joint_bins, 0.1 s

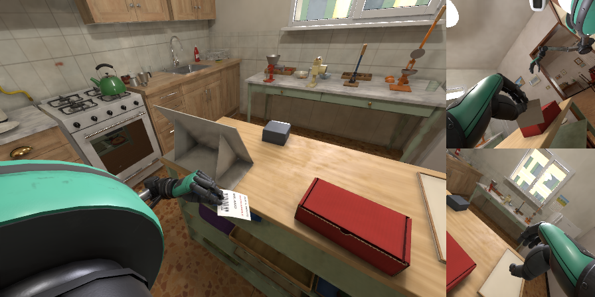R joints 47 65 -17 126 61 -64 27, 515 -215 1173, 44 16 -88, 83 31 47, 49, tips 15 15 124, 21 79 126, 4 79 125, -13 80 122, -27 82 109. L joints -36 41 25 106 -23 76 73, 309 279 959, 39 -84 -37, -16 34 -93, 0, tips 15 -42 124, 24 -52 125, 6 -54 125, -10 -42 56, -22 -42 51. Torso joints 280. Base. Head 41 32. Camera 107 57 1351, 59 55 -59, 65 -76 -6

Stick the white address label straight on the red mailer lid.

128 128 128 128 128 128 128 131 128 128 128 128 128 128 128 128 128 128 128 128 128 128 128 128 128 128 128 128 128 128 1 128 128 128 128 128 128 128 128 128 128 128 128 128 128 128 128 128 110 128 128 128
